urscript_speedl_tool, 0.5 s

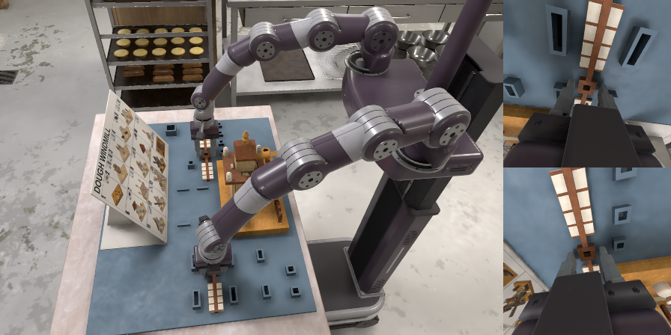R -120 982 950, 2 99 -14, 99 0 14, 46. L -63 984 498, -3 99 14, -99 -1 -13, 46. Base. Camera 1914, 3 74 67, 100 -5 0

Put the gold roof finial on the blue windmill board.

speedl(in_tool([-0.007, 0.005, -0.170, 0.01, 0.06, -0.29]), a=5) # right
rq_move(131) # right
speedl(in_tool([-0.004, -0.003, -0.121, 0.00, 0.00, 0.00]), a=5) # left
rq_move(131) # left
set_base([0.000, 0.000, 0.000])
